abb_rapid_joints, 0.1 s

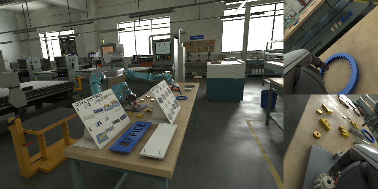R joints 51 32 -30 112 75 -93 -25, 464 -128 40, -6 0 -100, 21 98 -1, 20, tips 15 20 124, 15 67 126, 7 44 65. L joints 81 41 -58 71 44 -73 43, 697 360 55, 0 0 -100, -95 -33 0, 72, tips 15 12 123, 15 -105 124, 7 -44 74. Torso joints 208. Base. Camera 1495 -1387 518, -57 79 -23, 82 58 -6
T_ROB_R: MoveAbsJ [51.0,31.9,-29.8,111.7,74.6,-92.9,-24.7], vmax, fine, tool0;
T_ROB_R: g_MoveTo 20.4;
T_ROB_R: Set_thumb [14.7,20.2,124.0];
T_ROB_R: Set_index [15.3,67.0,125.6];
T_ROB_R: Set_middle [6.7,44.1,64.8];
T_ROB_L: MoveAbsJ [80.7,41.4,-57.5,70.7,43.8,-72.8,43.1], vmax, fine, tool0;
T_ROB_L: g_MoveTo 71.5;
T_ROB_L: Set_thumb [15.3,12.0,122.8];
T_ROB_L: Set_index [15.2,-105.3,123.8];
T_ROB_L: Set_middle [6.7,-43.7,73.9];
Set_torso [208.3];
Set_base [0.0,0.0,0.0];

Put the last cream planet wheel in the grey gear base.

T_ROB_R: MoveAbsJ [50.8,31.9,-29.9,111.7,74.5,-92.8,-24.9], vmax, fine, tool0;
T_ROB_R: g_MoveTo 5.8;
T_ROB_R: Set_thumb [15.6,24.2,124.0];
T_ROB_R: Set_index [16.3,62.0,124.6];
T_ROB_R: Set_middle [6.7,44.6,64.4];
T_ROB_L: g_MoveTo 71.4;
T_ROB_L: Set_thumb [15.4,12.1,122.7];
T_ROB_L: Set_index [15.8,-106.0,124.0];
T_ROB_L: Set_middle [6.7,-43.7,74.0];
Set_base [0.1,0.0,0.0];
